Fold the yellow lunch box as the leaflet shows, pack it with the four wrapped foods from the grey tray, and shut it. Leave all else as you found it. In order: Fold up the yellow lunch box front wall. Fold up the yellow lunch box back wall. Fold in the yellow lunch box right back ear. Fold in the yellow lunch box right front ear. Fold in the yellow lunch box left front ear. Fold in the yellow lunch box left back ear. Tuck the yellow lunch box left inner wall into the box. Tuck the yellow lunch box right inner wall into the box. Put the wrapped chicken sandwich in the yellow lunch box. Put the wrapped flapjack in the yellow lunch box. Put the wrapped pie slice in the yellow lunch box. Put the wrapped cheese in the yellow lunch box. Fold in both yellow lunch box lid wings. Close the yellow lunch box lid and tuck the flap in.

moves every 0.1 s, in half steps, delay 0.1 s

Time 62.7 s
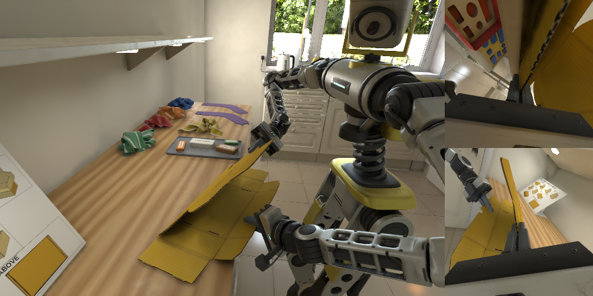C525 R526590442444518419432434533002e563551553 L522621395452542577457412521003e594563310

R474482515490500478500 L499494502491500477500
R474486515491502479500 L499494502493500478500e457462494
R470484516490502478500 L496492502491502477500e467474498
R463482518488500474500 L495494503488500471500
R460482521490500472500 L496494505488500468500
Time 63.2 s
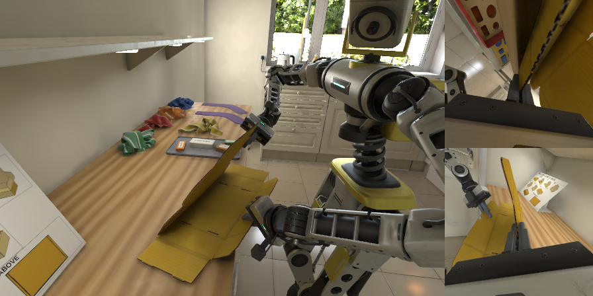C525 R519584445448521417421452538002e567546556 L520619395462558572441425529003e584553308

R459484523488502474500 L496494505488500468500
R458488521487502473500 L496494505488500471500
R456490520488500474500 L496496505488500471500
R458492521488500474500 L493498505488500471500
R458496521488500474500 L492498506488500471500
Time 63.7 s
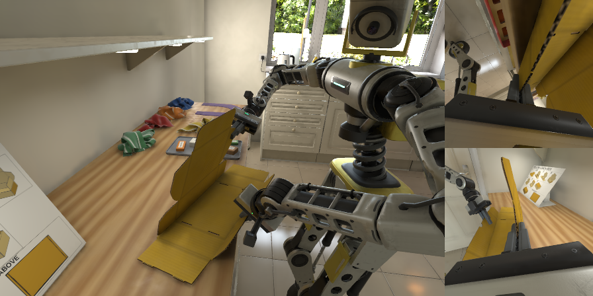C525 R507579451454524414412480542002e570548557 L519618396483577562421451538003e575554311

R458498521488500474500 L492498506489500470500
R459498520488502474500 L492498506489500470500
R459500520488502474500 L493498505488500471500
R460500518490500475500 L493500505490500472500
R473500513493500483500 L496500505493500481500
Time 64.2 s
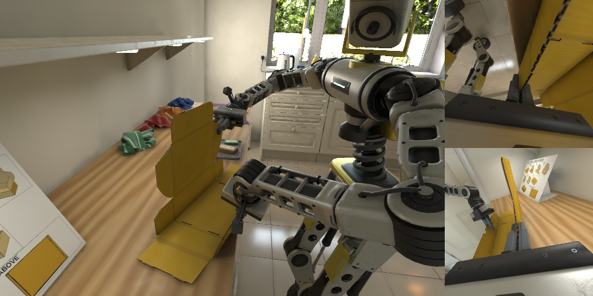C525 R497579456459524412410505543002e569553555 L517617397502585552413476542003e564556317

hold
hold
L502502501501500498500
L500502500
hold
hold
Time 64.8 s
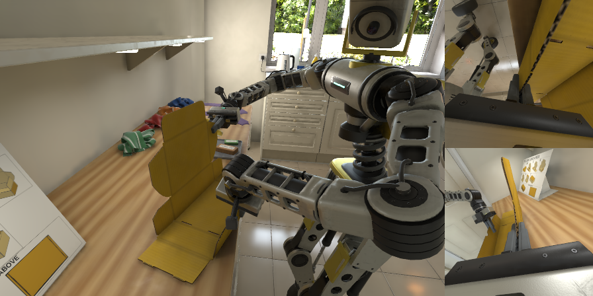C525 R494579457460524412410510543002e568553555 L517617397507586550411482543003e562556318

R500500500500500500540
R500500500500500500540
R500500500500500500540
R500500500500500500540
R500500500500500500540
R500502500500500500538
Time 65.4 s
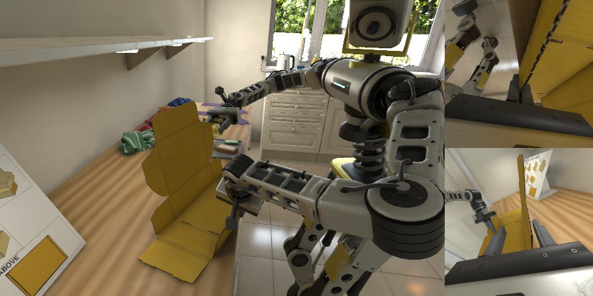C525 R495579457460524412410510543082e568553555 L517617397507586550411482543003e562556318

hold
R498500499
hold
hold
hold
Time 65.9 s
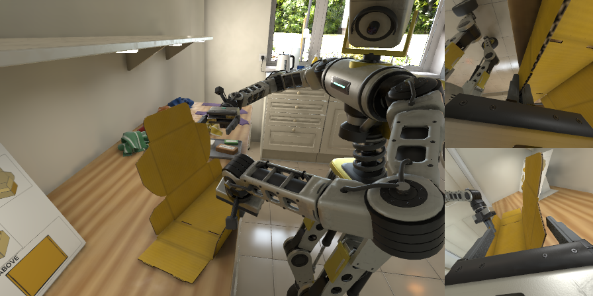C525 R494579457460524412410510543110e568553554 L517617397507586550411482543003e562556318

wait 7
R507524504507498498489
R512548508513496498477
R511558509514496499500
R511560509514496499488
R509560511515496498500
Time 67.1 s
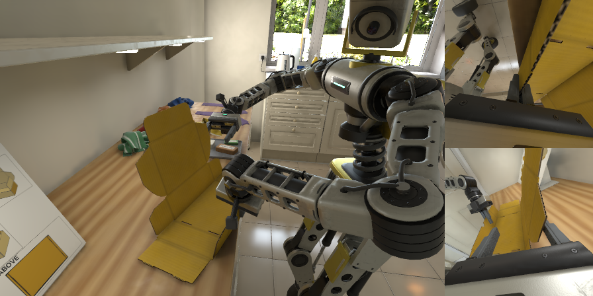C525 R497592459463535414409507541075e568554554 L517617397507586550411482543003e562556318

R511562512515496498489
R511560509514496499500
R513562509514496499488
R513560509515496498500
R513560509515498498488
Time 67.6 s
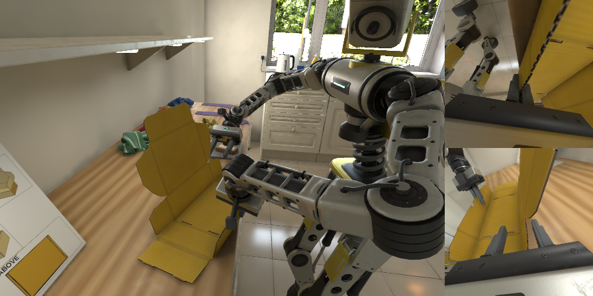C525 R500607462467546417408503539052e568556553 L517617397507586550411482543003e562556318

R513558506514498499500
R513556506513496498500
R509534505508498499500
R503512503
hold
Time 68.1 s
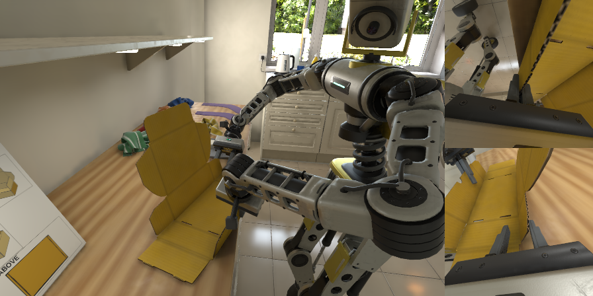C525 R503618463468553421407500537040e566557552 L517617397507586550411482543003e562556318

hold
R520496489500502500500
R540494479500506500500
R537496479501508498500
R527498481500506497500
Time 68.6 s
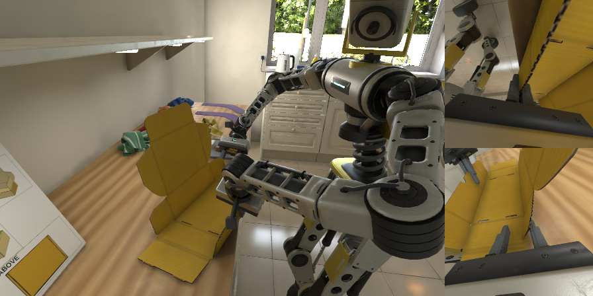C525 R509617460465553423409500541040e566553553 L517617397508586550412483544003e562556318

R520498480498504499500
R520498477497504500500
R517496478500506500500
R514500481503510500500
R508502478503512500500
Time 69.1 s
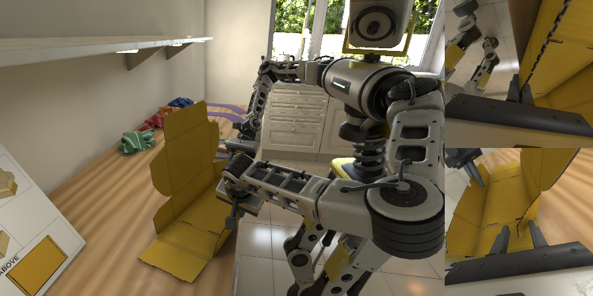C525 R513616454460553425412500547040e552539547 L517617397508586550412483543003e562556318

R508502467501510498500e456486462
R503502457500510500500e460502460
R497502455500512500500e463510460
R490500457500512500500e468512461
R487500463501510498500e477516469
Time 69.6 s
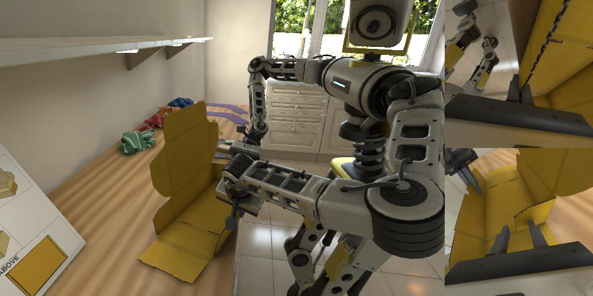C525 R513616444453553430417500556040e541539536 L517617397507586550411483543003e562556318

R479496469500510500500e484516478
R480498474500510500500e487518481
R476498476500508500500e490516484
R473498479500508500500e493516486
R479498487
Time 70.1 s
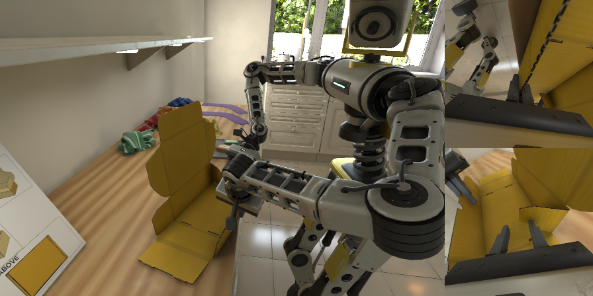C525 R507616437446553435423501564040e538543531 L517617397507586550411482542003e562556318

R491500495500502500500
hold
hold
hold
R530498523500492500490e533514542
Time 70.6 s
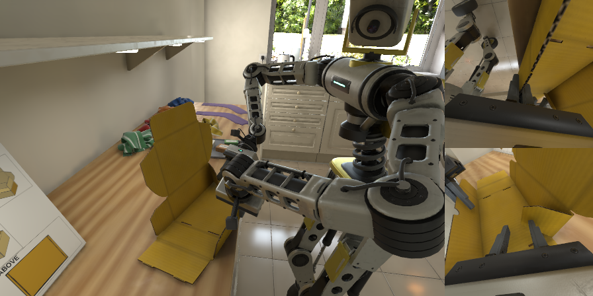C525 R506615436446553435423500564040e538543530 L517617397507586550411482542003e562556318

R560494547500482500480
R573490556500478500500
R570488550500480500500
R564490551500488500497e581500568
R558490553500494500495
